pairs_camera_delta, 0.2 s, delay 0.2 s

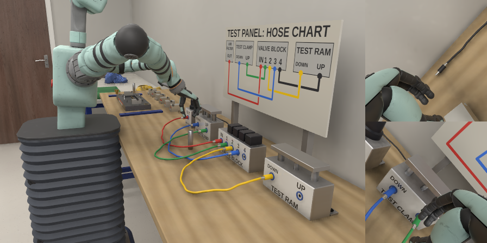R 27 -27 1182, 0 96 27, 95 -9 31, 26, tips 12 20 104, 20 59 105, 5 58 105. L -23 -163 1695, -1 96 27, -95 8 -31, 26, tips 13 -20 105, 20 -58 105, 5 -59 105. Base. Camera 411, 0 -96 -27

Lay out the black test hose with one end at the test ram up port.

R: position x=+0 y=+0 z=+0 grip=+1 thumb thumb_x=+0 thumb_y=+0 thumb_z=+0 index index_x=+0 index_y=+0 index_z=+0 middle middle_x=+0 middle_y=+0 middle_z=+0 | L: position x=+94 y=+5 z=+9 rotation rx=+0.3 ry=+0.2 rz=-0.7 grip=+1 thumb thumb_x=+0 thumb_y=+0 thumb_z=+0 middle middle_x=+0 middle_y=+0 middle_z=+0
